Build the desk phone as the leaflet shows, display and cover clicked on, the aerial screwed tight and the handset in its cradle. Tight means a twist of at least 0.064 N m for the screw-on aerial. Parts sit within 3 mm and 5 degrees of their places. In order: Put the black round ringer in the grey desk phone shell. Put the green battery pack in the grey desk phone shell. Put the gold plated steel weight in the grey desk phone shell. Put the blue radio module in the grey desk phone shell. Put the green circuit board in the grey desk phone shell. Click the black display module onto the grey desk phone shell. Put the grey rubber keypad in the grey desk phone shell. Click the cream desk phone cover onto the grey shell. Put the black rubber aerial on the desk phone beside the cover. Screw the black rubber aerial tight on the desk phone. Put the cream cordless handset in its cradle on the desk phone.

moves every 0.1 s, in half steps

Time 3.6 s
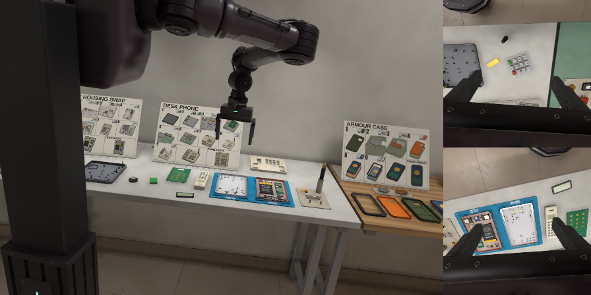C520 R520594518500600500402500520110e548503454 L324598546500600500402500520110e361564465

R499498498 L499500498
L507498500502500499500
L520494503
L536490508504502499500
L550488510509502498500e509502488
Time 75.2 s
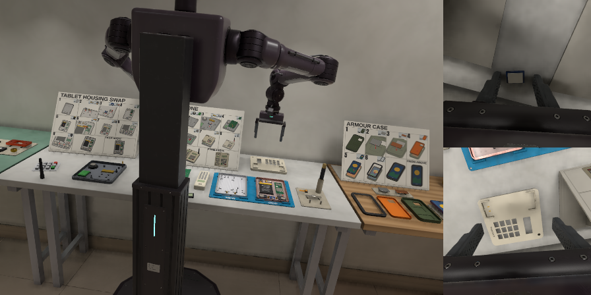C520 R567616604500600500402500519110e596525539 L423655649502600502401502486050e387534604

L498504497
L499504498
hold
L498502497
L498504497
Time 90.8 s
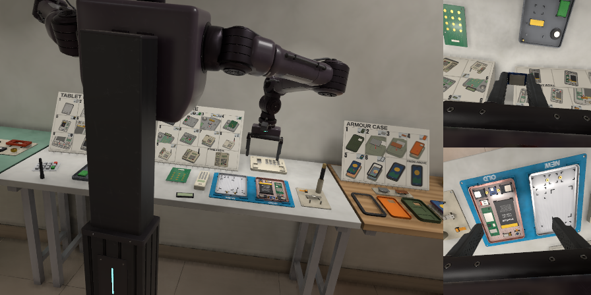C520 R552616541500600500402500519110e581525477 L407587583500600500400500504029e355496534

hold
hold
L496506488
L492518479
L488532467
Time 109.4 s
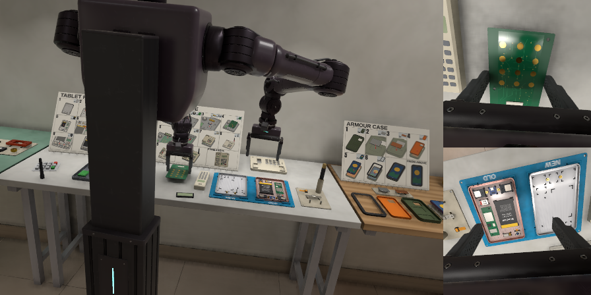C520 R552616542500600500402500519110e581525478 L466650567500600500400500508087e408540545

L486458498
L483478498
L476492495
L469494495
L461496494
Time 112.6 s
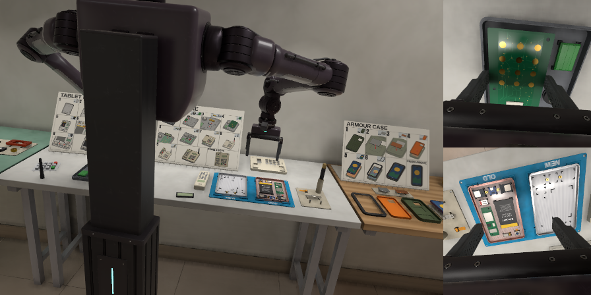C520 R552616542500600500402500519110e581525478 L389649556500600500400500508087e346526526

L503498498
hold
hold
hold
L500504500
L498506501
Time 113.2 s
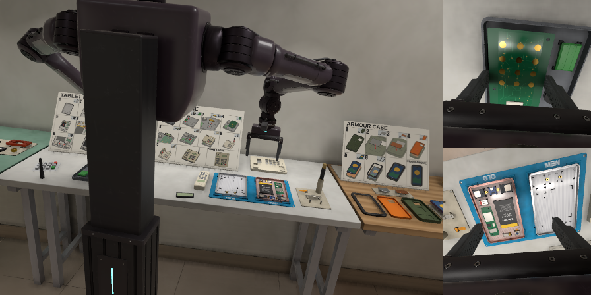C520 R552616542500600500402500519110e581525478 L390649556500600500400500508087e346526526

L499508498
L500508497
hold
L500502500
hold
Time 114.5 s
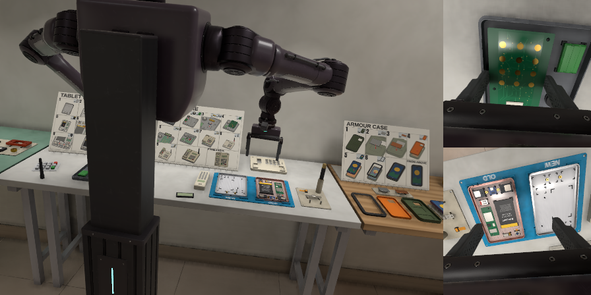C520 R552616542500600500402500519110e581525478 L390651556500600500400500508087e347528526

L499502498
hold
hold
L499502498
hold
L499498498
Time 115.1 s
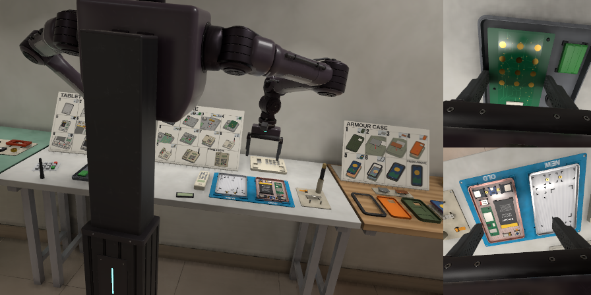C520 R552616542500600500402500519110e581525478 L390652556500600500400500508087e347528527

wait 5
L500500497500500500514
L499500496500500500509
hold
hold
hold
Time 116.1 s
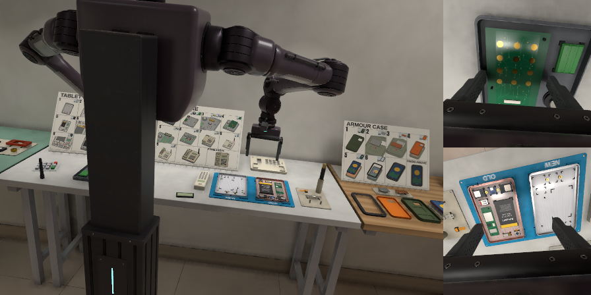C520 R552616542500600500402500519110e581525478 L390652556500600500400500508096e347528526

hold
hold
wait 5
L499490498
L500480497
L502468499
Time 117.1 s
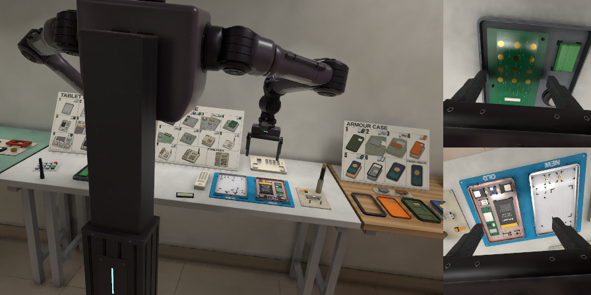C520 R552616542500600500402500519110e581525478 L390649556500600500400500508096e346527526

L500458497
L503458498
L503464498
L503474498
L503484500
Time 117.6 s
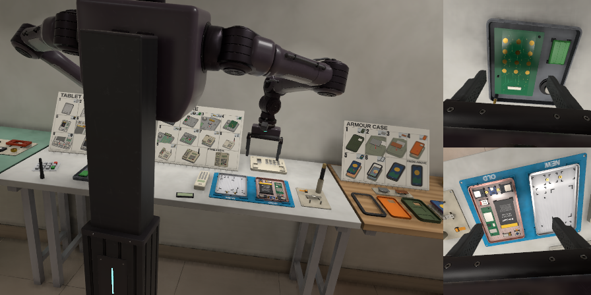C520 R552616542500600500402500519110e581525478 L391640556500600500400500508096e343523523

L502492499
hold
hold
L510500493500504500500
L522500489500510500495
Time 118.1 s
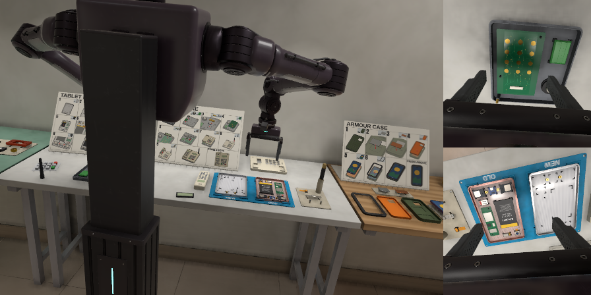C520 R552616542500600500402500519110e581525478 L392640555500600500401500511096e343523523

L536500485500516500500
L549500481500522500495e525506527
L556500478500528500500e531506532
L561500478500530500495e535508534
L562500476500530500500e537512533
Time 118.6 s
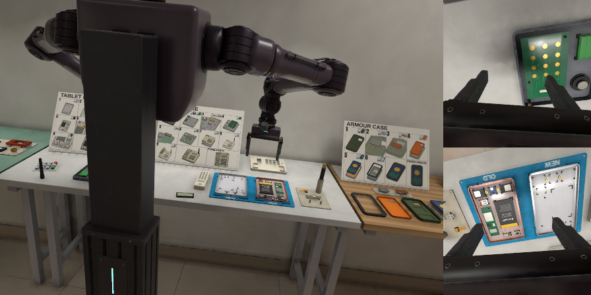C520 R552616542500600500402500519110e581525478 L407640550500600500406500534091e350525530

L561498475500530500500e539510533
L561498475500530500495e542508533
L559498476502530499495e541510529
L557500476500530500495e544510529
L557498476500528500495e549510529
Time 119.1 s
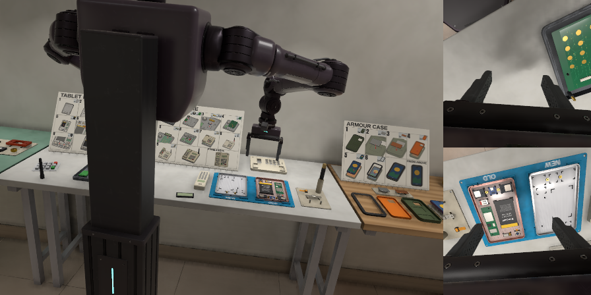C520 R552616542500600500402500519110e581525478 L423640543500600500419500559076e361527538

L558496477500528500495
L558496477500530500495
L558498477500530500495
L559500476500530500495
L559500476500530500495e561508522
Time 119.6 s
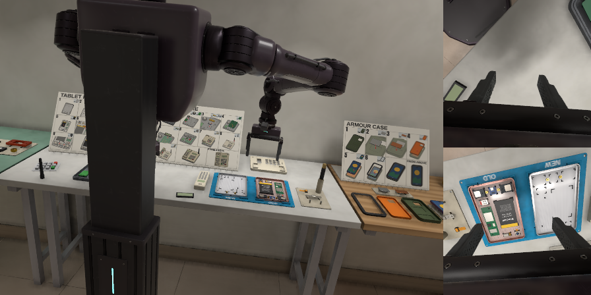C520 R552616542500600500402500519110e581525478 L440640537499600500439500580064e375531544

L557500476500530500495e561506519
L558498477500530500495e561506515
L558498477499530498495e563506511
L558498477500530500495
L558500477502530499495
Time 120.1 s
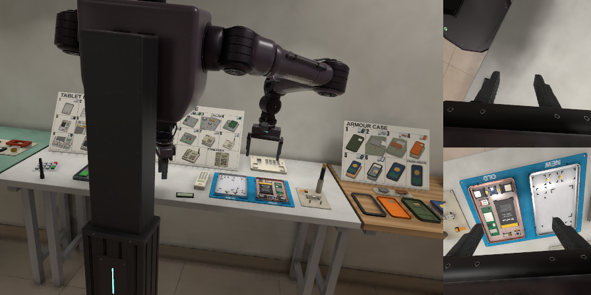C520 R552616542500600500402500519110e581525478 L456640531499600500465500594051e393532548

L558500474502528499496
L557502476500528500500
L557516476500524500500
L555532477500520500500e566520488
L546536478500516500500e559518486
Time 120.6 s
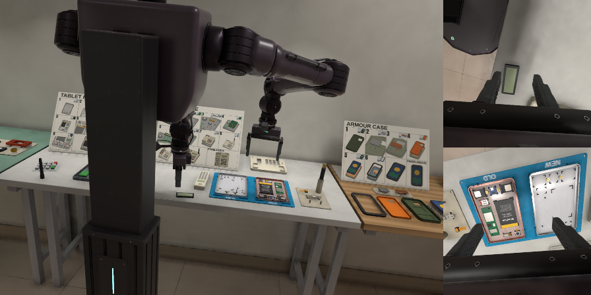C520 R552616542500600500402500519110e581525478 L472645524499600500487500599050e411537546

L539532481499512498500
L526524488500508497500
L515514494502504499500
L506506498
L500500497500502500500
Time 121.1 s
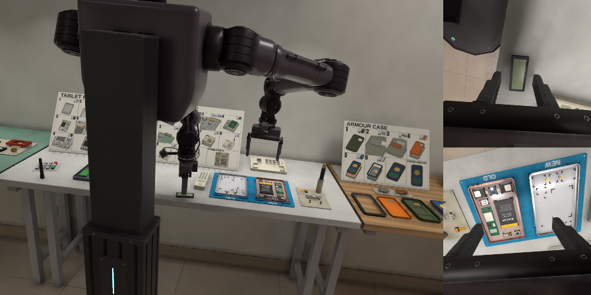C520 R552616542500600500402500519110e581525478 L478650522500600500493500600050e418540543

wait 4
L497498500
L496498501
hold
hold
hold
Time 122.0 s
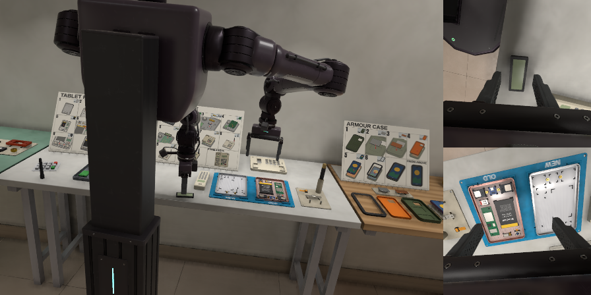C520 R552616542500600500402500519110e581525478 L477649522500600500493500600050e418540543

L499504498500500500497
L500508500500500500495
L500514500
L503520500
L503520500
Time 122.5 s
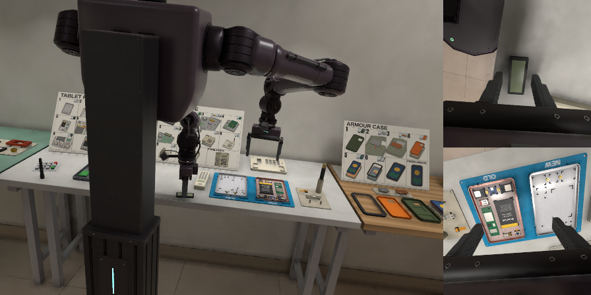C520 R552616542500600500402500519110e581525478 L478653523499600500493500600045e419542542

L503516500502500499497
L502510499
L499506498
hold
hold
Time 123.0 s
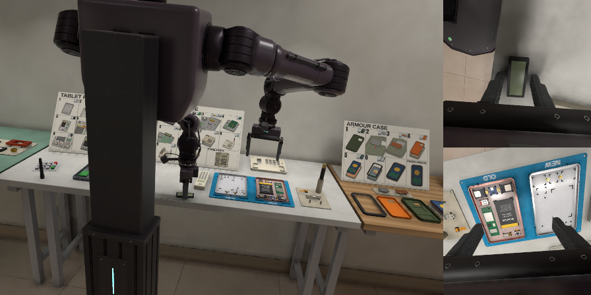C520 R552616542500600500402500519110e581525478 L479656523500600500493500600042e420544541

L499500498500500500460
L499500498500500500460
L497498500500500500470
hold
hold
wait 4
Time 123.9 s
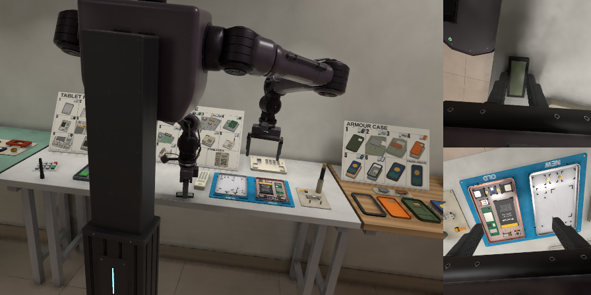C520 R552616542500600500402500519110e581525478 L479656523500600500493500600029e420544541

L497486500
L497472502
L491454504
L484444505e481466519
L479458508e480468517
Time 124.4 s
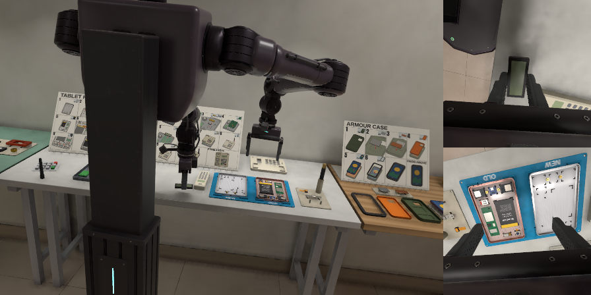C520 R552616542500600500402500519110e581525478 L477645525500600501493499600029e417538544

L476478511
L468488514500502500500
L462490516500504500500
L453494520500504500500
L448494524
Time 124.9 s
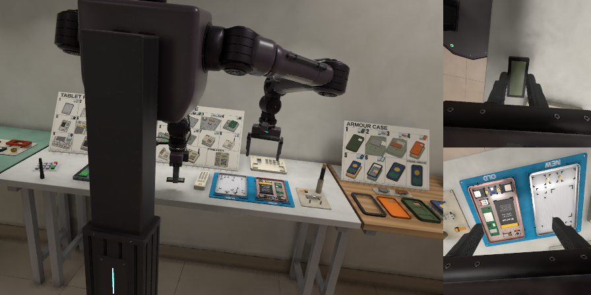C520 R552616542500600500402500519110e581525478 L467643530500600500496500600029e408534547

L443494524500502500500
L439494525500504500500e449474508
L436494528
L434494529500502500500
L427496529500504500500
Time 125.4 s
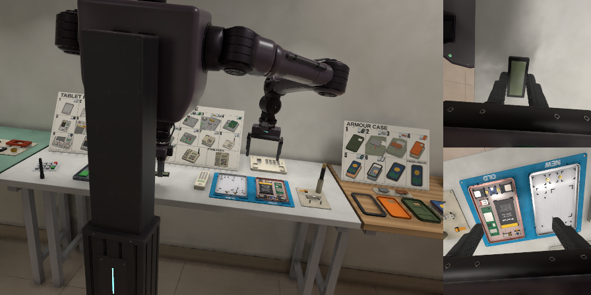C520 R552616542500600500402500519110e581525478 L450641538500600500498500600029e393528549

L424498532500504500500
L421498534
L421498534500502500500e429490481
L421498538500504500500e428492476
L421500538500504500500
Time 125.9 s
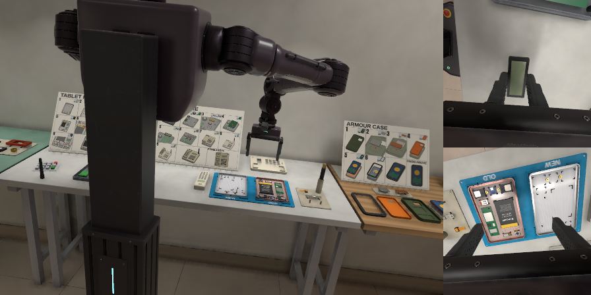C520 R552616542500600500402500519110e581525478 L429641548500600500501500600029e373524545

L423498537e440494472
L425498536500502500500e443498470
L426498535500504500500
L428498534
L432498533501502502500e464498475
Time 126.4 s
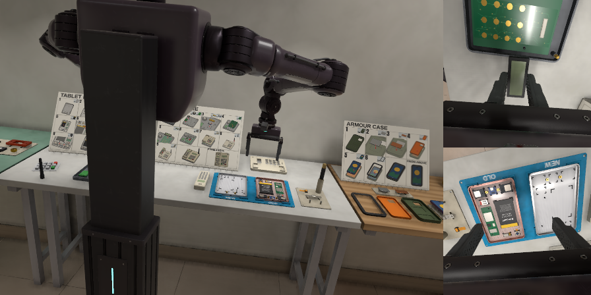C520 R552616542500600500402500519110e581525478 L409641559500600500504500600029e358522537

L437498532501504502500e469506475
L440502530500504500500e481502484
L446508528500504500500e487498490
L459518523e498504497
L471526514500502500500e509512506
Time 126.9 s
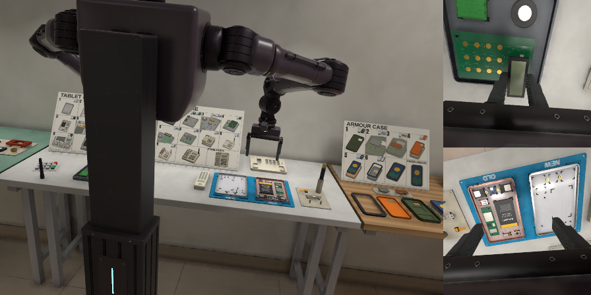C520 R552616542500600500402500519110e581525478 L395644567500600500507500600029e352522533

L479524508
L485514506502502499500
L492504503
hold
hold
hold
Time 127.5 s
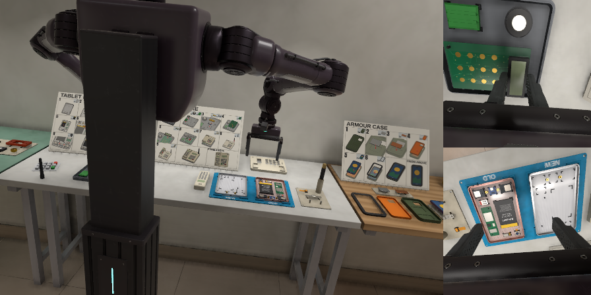C520 R552616542500600500402500519110e581525478 L392647568500600500509500600029e353524533

hold
L502500499
L503500498
hold
L500498497
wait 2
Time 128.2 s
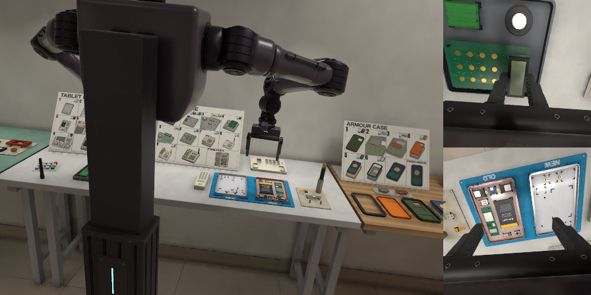C520 R552616542500600500402500519110e581525478 L393647568500600500509500600029e353524533

L499502498
L496504498
L496508495
L496510495
L498510497
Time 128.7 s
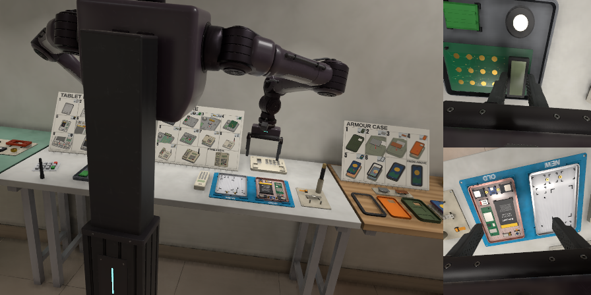C520 R552616542500600500402500519110e581525478 L392649568500600500509500600029e353525533

L497508500
L499506498
L499504498
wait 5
L500500497
hold
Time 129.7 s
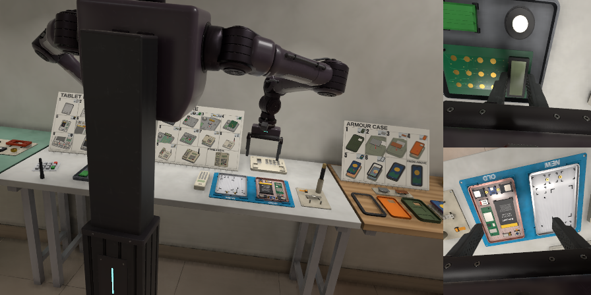C520 R552616542500600500402500519110e581525478 L392651568500600500509500600029e354526533

L500502497
hold
L499502498
hold
L500500497498500501500
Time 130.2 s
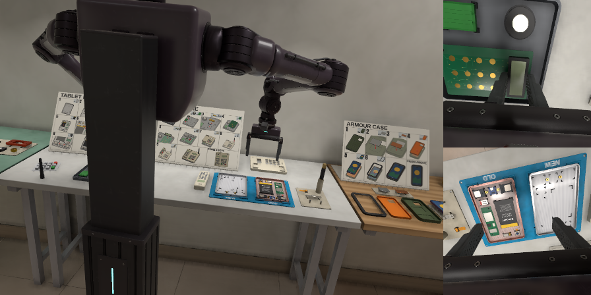C520 R552616542500600500402500519110e581525478 L392652568500600500509500600029e354527533

L500500497
L499502498
L500502497
hold
L500502497
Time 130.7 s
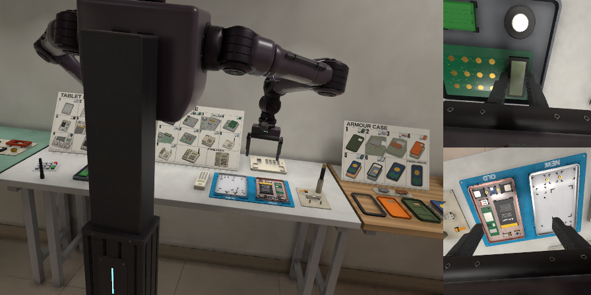C520 R552616542500600500402500519110e581525478 L392652568500600500509500600029e355527534

hold
L499498498
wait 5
L499500498
hold
L499502498
L500504497
hold
hold
L499502498
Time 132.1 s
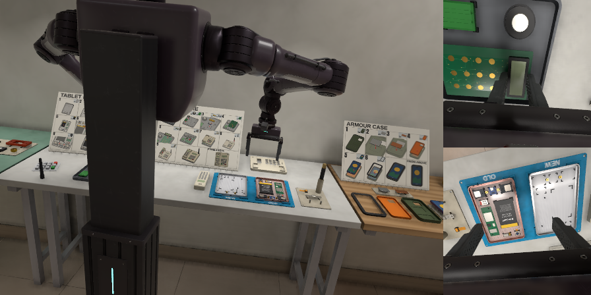C520 R552616542500600500402500519110e581525478 L392652568500600500509500600029e355527534

L499500498
L499496498
L499494498
hold
hold
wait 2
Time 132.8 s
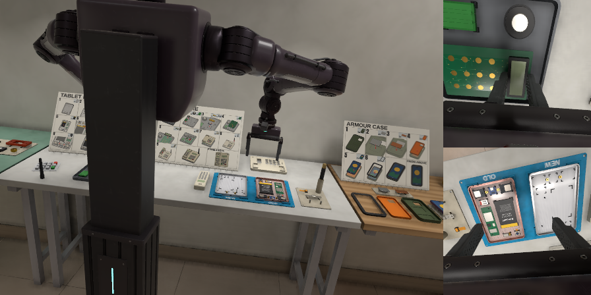C520 R552616542500600500402500519110e581525478 L392652568500600500509500600029e355527533

hold
L499500498
L499502498
L500502497500500500515
L500500497500500500511
hold
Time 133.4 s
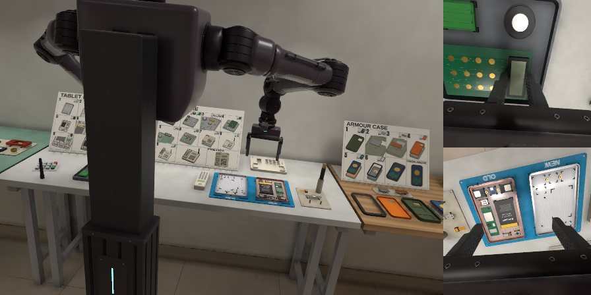C520 R552616542500600500402500519110e581525478 L392652568500600500508500600030e355527534

hold
hold
hold
hold
hold
L499484498
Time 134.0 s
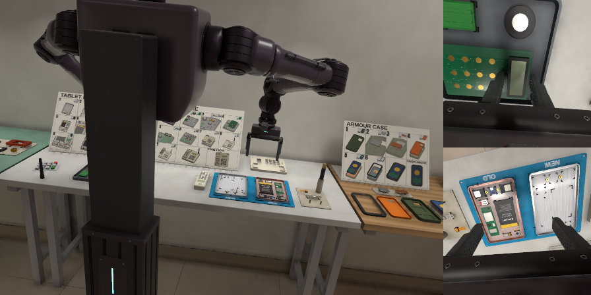C520 R552616542500600500402500519110e581525478 L392652568500600499509501600040e355527534

L497468500500500500504
L497450500
L495444496500498500507
L492460499500488500500
L489484498500478500503
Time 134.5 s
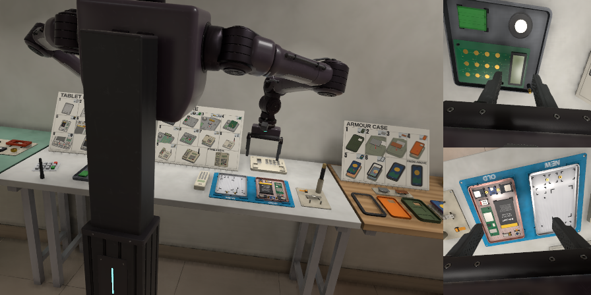C520 R552616542500600500402500519110e581525478 L391641568500600500502500600050e350522530

L489494498500474500500
L488494497500472500503
L485494496500470500500
L482496496500470500503
L478496497500470500500e492494493
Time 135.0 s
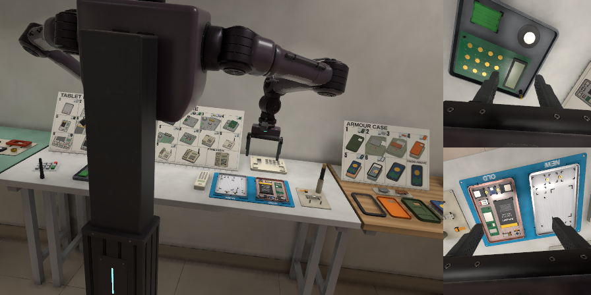C520 R552616542500600500402500519110e581525478 L386640568500600500475500597056e347522527

L476496498500470500503
L475496496500470500500
L472498493500470500503
L471498494500470500500
L471498494500470500503
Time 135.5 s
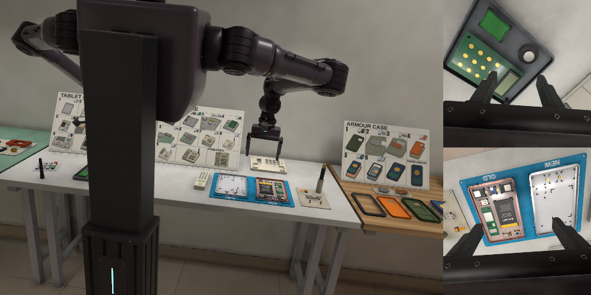C520 R552616542500600500402500519110e581525478 L379639567500600500448500585065e343521524

L468496494500470500500
L465496493501470502503
L465498493500472500500
L465498493500472500503
L464496495500470500500
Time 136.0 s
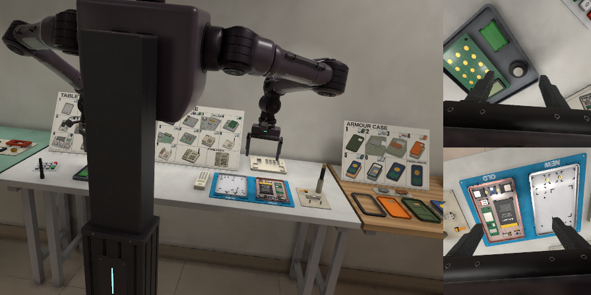C520 R552616542500600500402500519110e581525478 L370639566500600500426500567071e339521519

L461496494500470500503
L460498493500470500500
L460500493500470500503
L460498493502470499500
L461498494503470500503
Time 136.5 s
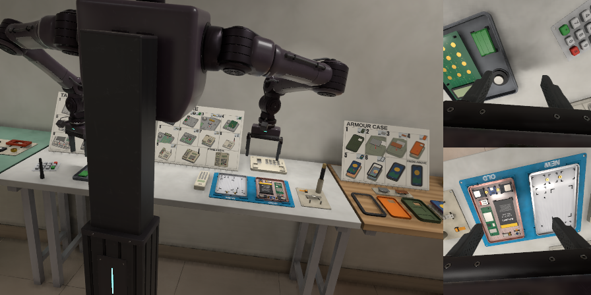C520 R552616542500600500402500519110e581525478 L358638565500600500410500543080e336520513

L458498494500470500500
L457500492500470500503
L457500492500470500500
L458498494500470500503
L456498495500470500500
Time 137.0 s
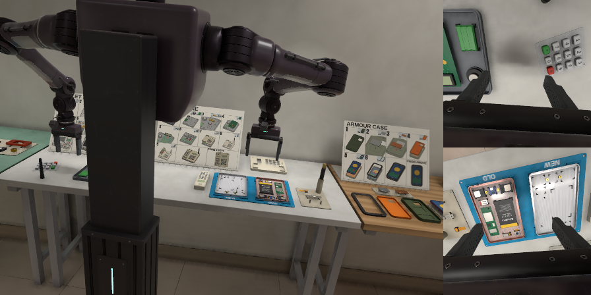C520 R552616542500600500402500519110e581525478 L346639564500600500401500516086e333520509

L452500493500472500500e499494498
L444504494500472500500
L436510498501470502503
L435520493500470500500
L441524491500472500500
